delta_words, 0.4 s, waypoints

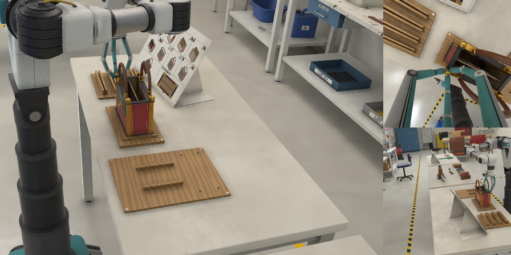R -218 751 1544, 4 100 -6, 27 -7 -96, 12, tips 0 -12 198, 13 7 199, -9 6 198. Base. Camera 909, 4 53 85, 100 -8 0

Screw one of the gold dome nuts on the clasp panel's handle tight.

R down 1 near 1 tipaway 1 cw 10 tipright 1 close 12t500512496i476492491m513486493 B500500500
